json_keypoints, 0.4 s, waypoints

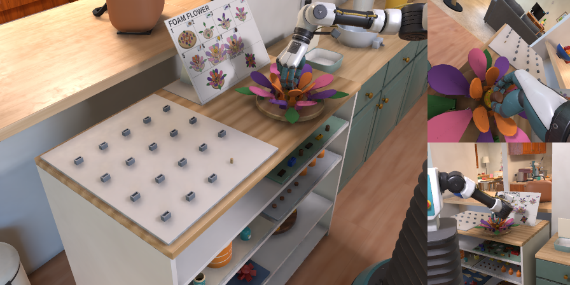R 446 -460 78, 0 0 -100, 70 71 -1, 22, tips 15 27 124, 24 64 125, 6 65 125, -10 43 56, -22 41 51. Base. Camera 796 781 774, -6 -80 -59, -100 8 -2
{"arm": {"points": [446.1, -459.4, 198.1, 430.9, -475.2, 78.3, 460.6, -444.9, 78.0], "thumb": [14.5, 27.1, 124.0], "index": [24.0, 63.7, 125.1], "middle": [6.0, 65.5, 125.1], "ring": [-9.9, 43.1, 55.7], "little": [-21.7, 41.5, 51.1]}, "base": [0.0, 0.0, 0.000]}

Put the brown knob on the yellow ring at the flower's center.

{"arm": {"points": [445.3, -459.7, 196.5, 431.7, -461.5, 76.5, 459.1, -458.2, 76.6], "thumb": [16.1, 47.0, 118.2], "index": [22.4, 54.5, 122.2], "middle": [5.9, 54.7, 121.0], "ring": [-10.0, 43.3, 55.3], "little": [-21.2, 41.1, 51.6]}}
